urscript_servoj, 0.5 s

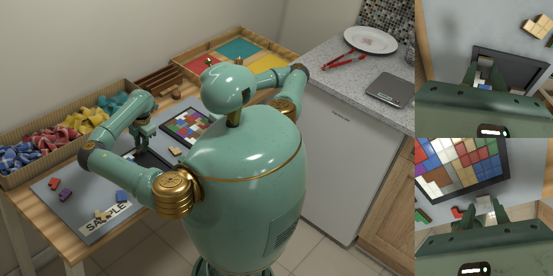R joints 89 72 -87 141 -133 105 41, 349 -271 47, -1 0 -100, -9 -100 0, 40. L joints 91 11 -83 88 117 -116 24, 505 0 49, 0 0 -100, -100 1 0, 31. Torso joints 225. Base. Camera -439 812 1215, 46 -59 -67, -73 -67 9
servoj([1.5618, 1.2623, -1.5109, 2.4679, -2.3229, 1.8404, 0.7129]) # right
rq_move(163) # right
servoj([1.5958, 0.1900, -1.4484, 1.5398, 2.0361, -2.0199, 0.4237]) # left
rq_move(183) # left
set_torso([0.225])
set_base([0.000, 0.000, 0.0000])

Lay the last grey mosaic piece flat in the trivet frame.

servoj([1.5733, 0.1871, -1.4505, 1.5278, 2.0053, -2.0054, 0.4060]) # left
rq_move(190) # left
set_base([0.000, 0.000, -0.0003])
